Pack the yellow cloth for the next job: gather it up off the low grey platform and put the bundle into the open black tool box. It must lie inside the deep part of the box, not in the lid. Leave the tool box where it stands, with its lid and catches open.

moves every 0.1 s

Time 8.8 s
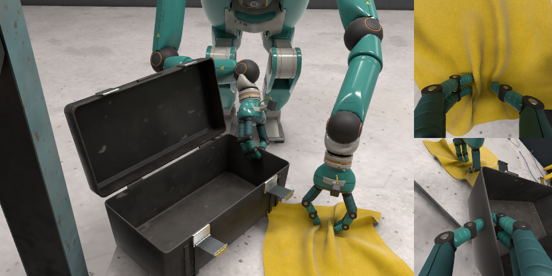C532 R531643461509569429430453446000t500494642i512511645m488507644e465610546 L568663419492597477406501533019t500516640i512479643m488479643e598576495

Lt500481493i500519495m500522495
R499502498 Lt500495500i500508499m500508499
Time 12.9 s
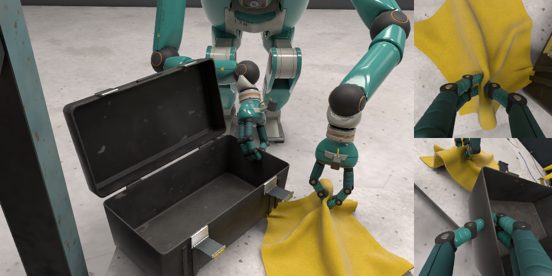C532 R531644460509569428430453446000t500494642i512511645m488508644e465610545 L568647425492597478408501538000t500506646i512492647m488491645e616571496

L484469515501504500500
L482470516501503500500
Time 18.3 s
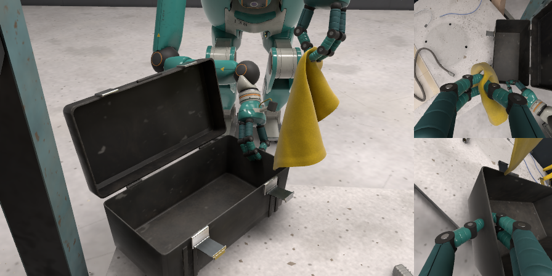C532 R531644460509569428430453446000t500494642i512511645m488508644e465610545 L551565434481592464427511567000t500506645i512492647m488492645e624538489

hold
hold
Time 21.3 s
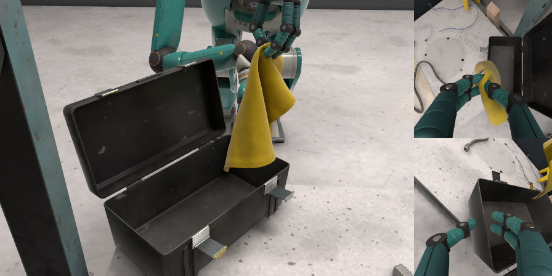C532 R531631465509569428430453446025t500480644i512523646m488521646e464610545 L528561427481590460427515567000t500506645i512492647m488492645e599533483

R506482532502490505500i500509500m500512500e494500502 L469495492
R508496534503486507500m500502500e490500504 L466493492497500500500
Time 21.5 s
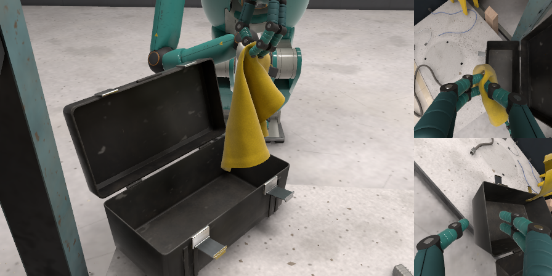C532 R532625474512571430436451440056t500465645i512537646m488539646e462610546 L519560424481589458427516567000t500506645i512492648m488492645e592532483

R509505536503484507500m500498501e489500506 L463493491497500500500
R512509539503483507500e490500507 L463498491497501500500
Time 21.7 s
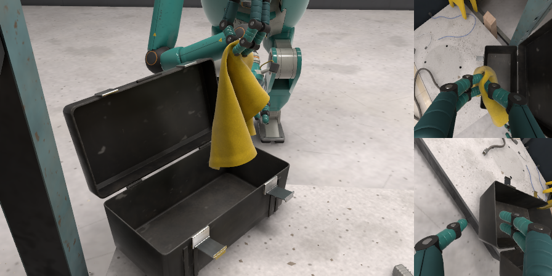C532 R534626482516573433447449432057t500463645i512537646m488538646e460610547 L511558422481588457428517567000t500506645i512492648m488492645e584529484

R512510540503483507500e493501507 L465505491497501500500
R510509534502486507500m500499500e495501506 L471516492
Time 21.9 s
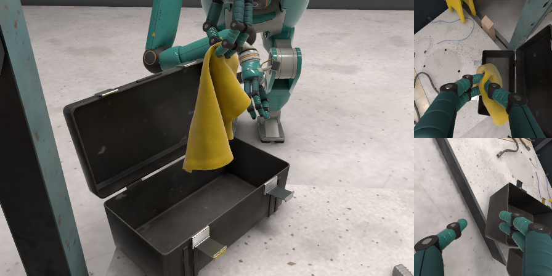C532 R537628490520575437458448425057t500463645i512537646m488537647e458610549 L504559420481587455428518567000t500506645i512492648m488492645e575528486

R506506525502489505500e496500504 L478526494
R503503514e497499501 L488534497500500500500
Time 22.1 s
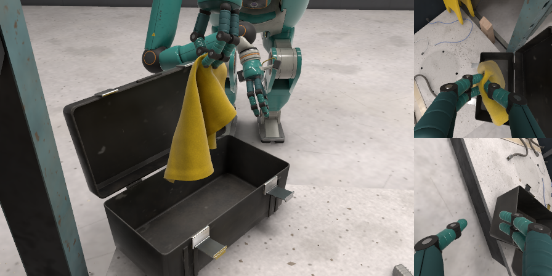C532 R538629496522577440467448421057t500463645i512537646m488537647e457610550 L499564419481587455428519567000t500506645i512492648m488492645e569530487

Re499500500 L495538500501500499500
L500541501502500499500
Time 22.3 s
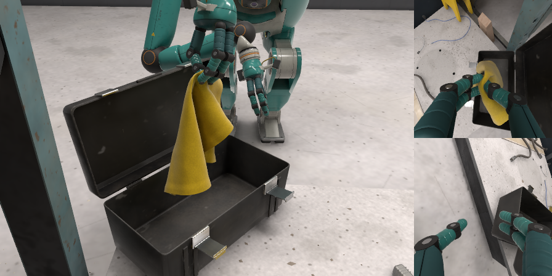C532 R539630498523577440468448421057t500463645i512537646m488537647e457610550 L497573419482588456428519567000t500506645i512492648m488492645e568534488

R500500500500500500500 L500542501
L500543500502500500500
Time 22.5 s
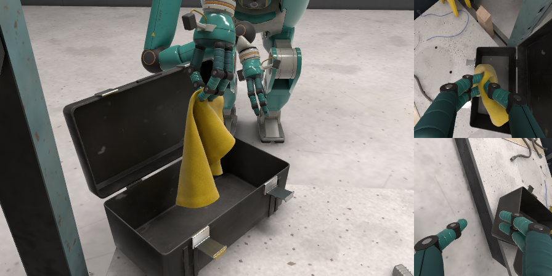C532 R539630498523577440468448421057t500463645i512537646m488537647e457610550 L497582419482588457428518567000t500506645i512492648m488492645e568538488

L500543500
L500545501502500499500
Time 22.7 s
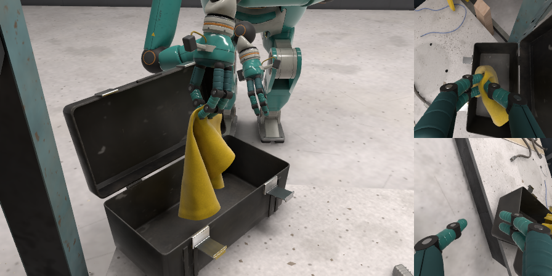C532 R539630498523577440468448421057t500463645i512537646m488537647e457610550 L497591419482589458428517567000t500506645i512492647m488492645e567543489

L501548502502500499500
L501549503502500499500
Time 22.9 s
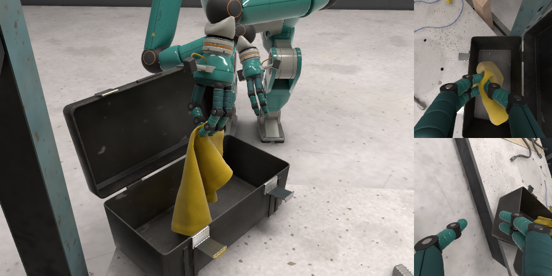C532 R539630498523577440468448421057t500463645i512537646m488537647e457610550 L497602420483590460428517568000t500506645i512492647m488492645e566547490

L504550505
L506549507
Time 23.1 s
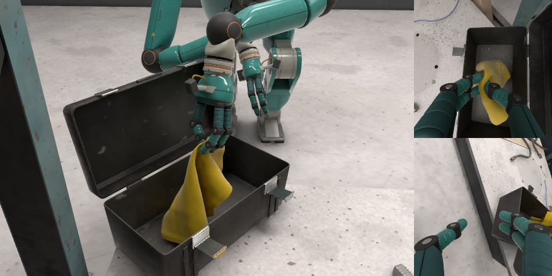C532 R539630498523577440468448421057t500463645i512537646m488537647e457610550 L498610420483591461428516568000t500506645i512492647m488492645e564552492

L509548508
L511547510
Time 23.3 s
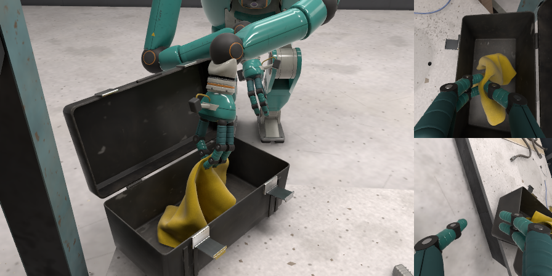C532 R539630498523577440468448421057t500463645i512537646m488537647e457610550 L500623422484591461428516568000t500506645i512492647m488492645e566558493

L513548511
L511547512
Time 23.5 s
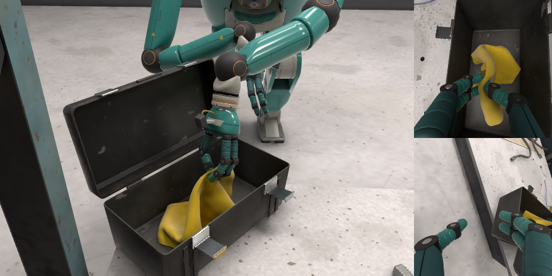C532 R539630498523577440468448421057t500463645i512537646m488537647e457610550 L503633425484590461428516568000t500506645i512492647m488492645e569563494

L507543513
L506536512
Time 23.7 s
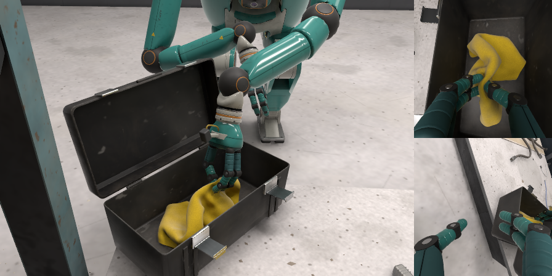C532 R539630498523577440468448421057t500463645i512537646m488537647e457610550 L504641427483590461428516568000t500506645i512492647m488492645e569568496

L505528508
L503516504
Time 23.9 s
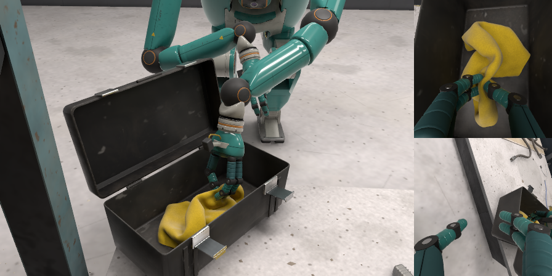C532 R539630498523577440468448421057t500463645i512537646m488537647e457610550 L506649429483590461428516568000t500506645i512492647m488492645e569571498

hold
hold
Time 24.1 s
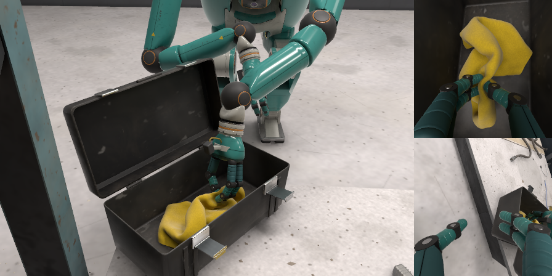C532 R539630498523577440468448421057t500463645i512537646m488537647e457610550 L506651430483590461428516568000t500506645i512492647m488492645e569572498

L501500500
hold
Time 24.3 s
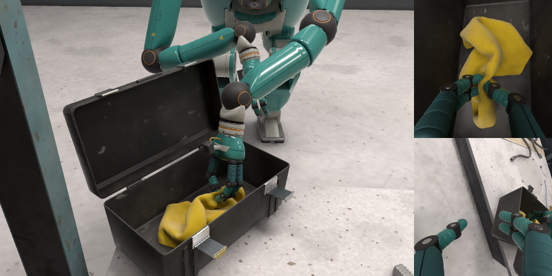C532 R539630498523577440468448421057t500463645i512537646m488537647e457610550 L506651430483590461428516568000t500506645i512492647m488492645e569572498

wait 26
L499499500t500468477i500528484m500521489
L499497499t500475483i500522487m500517492
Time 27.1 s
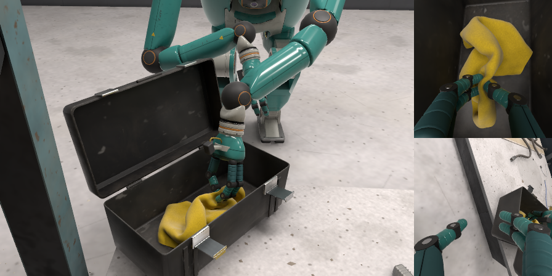C532 R539630498523577440468448421057t500463645i512537646m488537647e457610550 L506651430483590461428516568000t500506645i512492647m488492645e569572498

L499496499t500496495i500504496m500502499
L500495500t500520500i500483499m500483502e501502499
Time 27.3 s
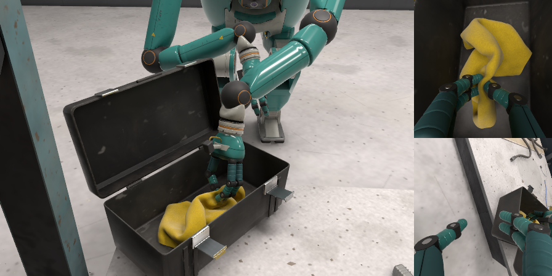C532 R539630498523577440468448421057t500463645i512537646m488537647e457610550 L506650430483590461428516568000t500507645i512492647m488492645e569571498

L501488504t500531500i500473500m500472502
L503480508501500500500t500534500i500468499m500469501
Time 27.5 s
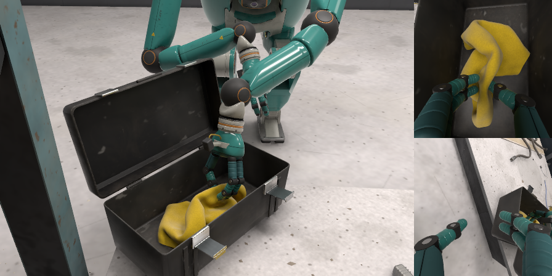C532 R539630498523577440468448421057t500463645i512537646m488537647e457610550 L506647430483590461428516568023t500521645i512481646m488479646e572572497

L505468511t500518500i500482500m500483500
L506458514t500504500i500494500m500495500
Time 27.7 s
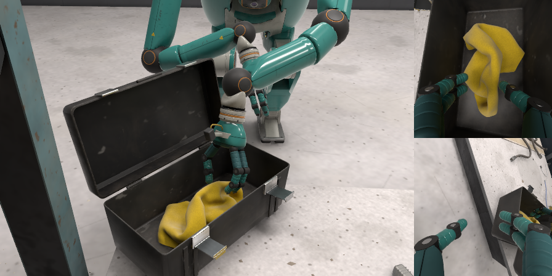C532 R539630498523577440468448421057t500463645i512537646m488537647e457610550 L507641433483591461428516568058t500539645i512464646m488463647e578570494

L508453517m500502500
L509452519i500502500m500502500
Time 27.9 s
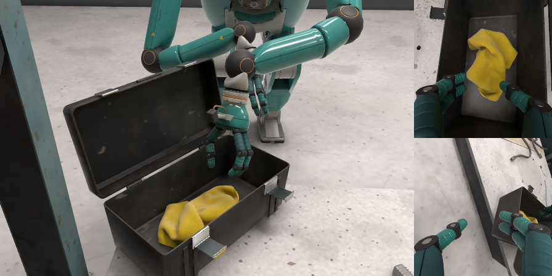C532 R539630498523577440468448421057t500463645i512537646m488537647e457610550 L508631436483591461428516568057t500537645i512463647m488464647e585567491

L511453522
L513455525
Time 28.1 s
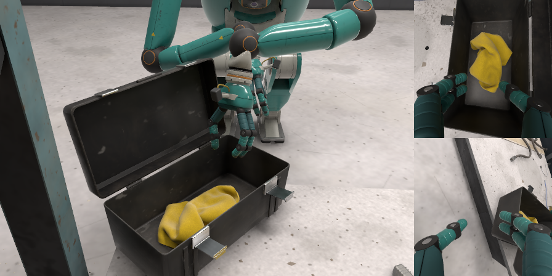C532 R539630498523577440468448421057t500463645i512537646m488537647e457610550 L511621441483590461428516568055t500537645i512464646m488464647e591563489

L513456525
L513457524
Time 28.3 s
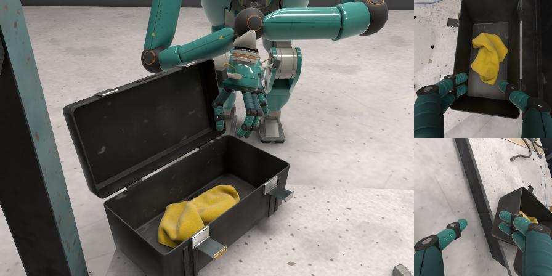C532 R539630498523577440468448421057t500463645i512537646m488537647e457610550 L514611446483590461428516568055t500537645i512465646m488464647e596560488

L512464521e514489497
L509471516
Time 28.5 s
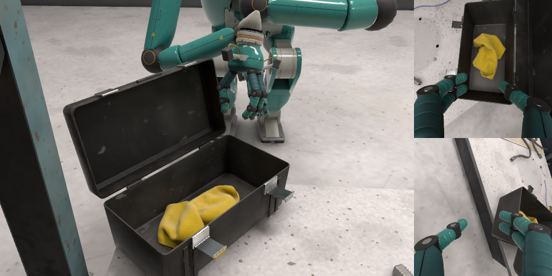C532 R539629498523577440468448421057t500463645i512537646m488537647e457610550 L517603451483590461428516568055t500537645i512465646m488464647e600557487

L505485509
L501494503
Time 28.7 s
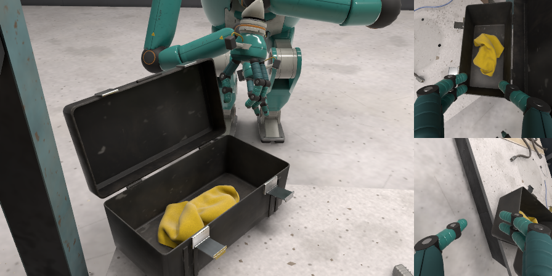C532 R539630498523577440468448421057t500463645i512537646m488537647e457610550 L518599453483591461428516568055t500537645i512465646m488464647e601556487

L500500500
hold
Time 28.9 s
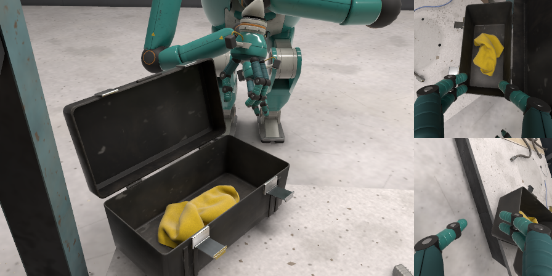C532 R539630498523577440468448421057t500463645i512537646m488537647e457610550 L518599453483591461428516568055t500537645i512465646m488464647e601556487

hold
hold
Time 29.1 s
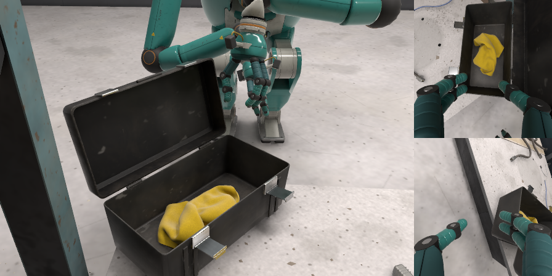C532 R539630498523577440468448421057t500463645i512537646m488537647e457610550 L518599453483591461428516568055t500537645i512465646m488464647e601556487

hold
hold
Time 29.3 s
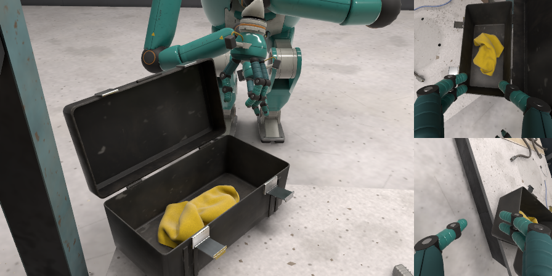C532 R539630498523577440468448421057t500463645i512537646m488537647e457610550 L518599453483591461428516568055t500537645i512465646m488464647e601556487

hold
hold
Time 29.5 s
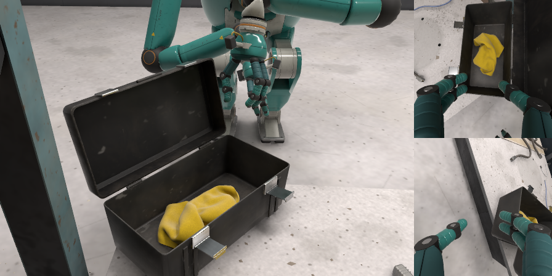C532 R539630498523577440468448421057t500463645i512537646m488537647e457610550 L518599453483591461428516568055t500537645i512465646m488464647e601556487

done
